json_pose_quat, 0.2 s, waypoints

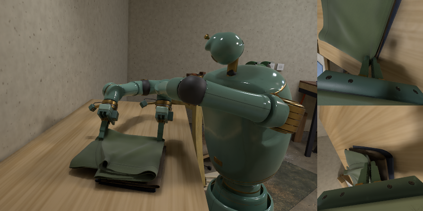R 650 -141 854, 33 58 -74, -38 -64 -67, 7. L 436 -47 860, 25 42 -87, -43 -76 -49, 9. Base. Camera 791 724 1231, -39 -88 -27, -92 39 6
{"right": {"position": [0.650, -0.141, 0.854], "rotation": [0.345, -0.902, 0.243, -0.091], "gripper": 0.007}, "left": {"position": [0.436, -0.047, 0.860], "rotation": [0.242, -0.936, 0.247, -0.067], "gripper": 0.009}, "base": [0.000, 0.000, 0.000]}

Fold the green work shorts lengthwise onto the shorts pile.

{"right": {"position": [0.649, -0.142, 0.856], "gripper": 0.022}, "left": {"position": [0.434, -0.048, 0.860], "rotation": [0.241, -0.936, 0.247, -0.067], "gripper": 0.037}}
